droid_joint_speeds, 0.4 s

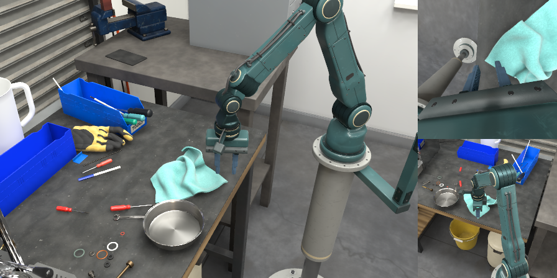R joints 1 22 117 0 41 -67, 393 -3 952, 0 0 -100, 92 -40 0, 34. Camera 741 771 1675, -29 -75 -59, -94 35 0

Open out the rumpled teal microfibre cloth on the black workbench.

[0.01, 0.16, 0.07, 0.00, -0.23, -0.01, 0.69]
